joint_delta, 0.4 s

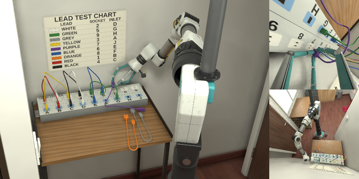R joints 40 90 -105 69 30 39 39, 406 -715 911, 67 24 -70, 62 35 70, 14, tips 0 -6 197, 16 7 199, -16 6 198. Torso joints 518. Base. Camera 100 1110 2116, 8 -83 -56, -99 -12 3

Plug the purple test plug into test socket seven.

R511498509484417490582486t501500500i470496488m529496489 B500500500
